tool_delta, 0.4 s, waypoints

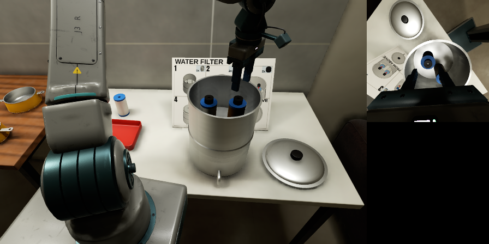R 156 345 538, 0 100 0, -66 0 -75, 54. Base. Camera 679, -2 68 73, 100 4 0

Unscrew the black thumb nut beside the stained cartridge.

R500500511500500553500 B500500500
